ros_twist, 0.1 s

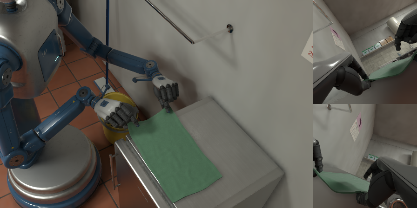R 576 -81 890, 79 -23 -56, 45 -39 80, 37, tips 22 26 177, 22 107 178, 9 61 106, -14 57 94, -30 56 85. L 716 71 867, 44 -71 -55, -39 40 -83, 0, tips 23 -52 177, 24 -73 178, 9 -64 89, -15 -61 79, -31 -59 73. Camera 846 -1044 2176, -11 65 -75, 98 22 4

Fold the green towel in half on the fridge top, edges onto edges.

right_twist: {linear: {x: -0.002, y: 0.001, z: -0.010}, angular: {x: 0.00, y: 0.00, z: 0.00}}
right_gripper: {position: 0.033}
right_thumb: {thumb_x: 0.000, thumb_y: 0.030, thumb_z: 0.000}
right_index: {index_x: 0.000, index_y: -0.029, index_z: 0.000}
right_middle: {middle_x: 0.000, middle_y: 0.000, middle_z: 0.000}
right_ring: {ring_x: 0.000, ring_y: 0.000, ring_z: 0.000}
right_little: {little_x: 0.000, little_y: 0.000, little_z: 0.000}
left_twist: {linear: {x: 0.000, y: 0.000, z: 0.000}, angular: {x: 0.00, y: 0.00, z: 0.00}}
left_gripper: {position: 0.000}
left_thumb: {thumb_x: 0.000, thumb_y: 0.000, thumb_z: 0.000}
left_index: {index_x: 0.000, index_y: 0.000, index_z: 0.000}
left_middle: {middle_x: 0.000, middle_y: 0.000, middle_z: 0.000}
left_ring: {ring_x: 0.000, ring_y: 0.000, ring_z: 0.000}
left_little: {little_x: 0.000, little_y: 0.000, little_z: 0.000}
